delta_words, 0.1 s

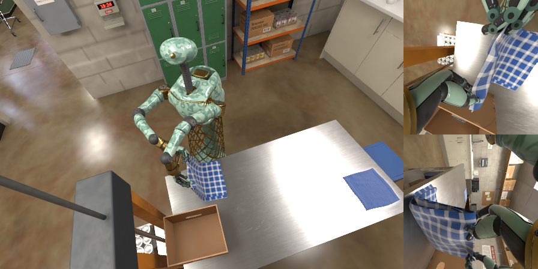R -196 929 451, 31 71 -63, 95 -25 19, 0, tips 15 46 101, 18 58 105, 4 31 101. L -161 926 326, 78 53 -33, 59 -80 12, 0, tips 13 -33 105, 16 -46 104, 2 -42 107. Camera 1122, -9 83 55, 99 11 0

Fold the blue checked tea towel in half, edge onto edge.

R left 5 down 5 tipaway 0t501512493i500489497m501499499 L left 6 down 5 near 2 tipleft 1t502472487i500511495m502512493
